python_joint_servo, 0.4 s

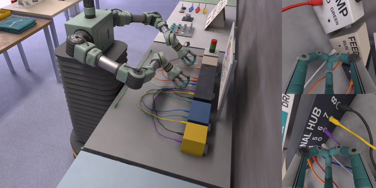R joints 74 11 -92 94 54 -99 -62, 632 23 43, 76 1 -65, -65 -2 -76, 2, tips 0 -7 130, 9 4 133, -10 4 133. L joints 72 54 -87 108 52 -74 -84, 628 301 42, 73 6 -69, 68 8 73, 1, tips 0 6 131, 9 -4 134, -9 -4 134. Torso joints 351. Base. Camera 733 -1167 896, -25 74 -62, 95 32 1
right.servo_j([1.292, 0.185, -1.601, 1.641, 0.949, -1.730, -1.074])
right.gripper.move(0.002)
right.move_thumb(0.000, -0.007, 0.130)
right.move_index(0.009, 0.004, 0.133)
right.move_middle(-0.010, 0.004, 0.133)
left.servo_j([1.257, 0.935, -1.522, 1.881, 0.900, -1.293, -1.465])
left.gripper.move(0.001)
left.move_thumb(0.000, 0.006, 0.131)
left.move_index(0.009, -0.004, 0.134)
left.move_middle(-0.009, -0.004, 0.134)
torso.move(0.351)
base.move(0.000, 0.000, 0.000)

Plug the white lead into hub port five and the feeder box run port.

right.servo_j([1.316, 0.172, -1.581, 1.559, 1.034, -1.670, -1.166])
right.gripper.move(0.000)
right.move_thumb(0.000, -0.004, 0.129)
right.move_index(0.000, 0.000, 0.127)
right.move_middle(0.000, 0.000, 0.126)
left.servo_j([1.251, 0.940, -1.524, 1.836, 0.846, -1.165, -1.578])
left.gripper.move(0.000)
left.move_thumb(0.000, 0.000, 0.128)
left.move_index(-0.004, 0.002, 0.124)
left.move_middle(0.003, 0.002, 0.124)
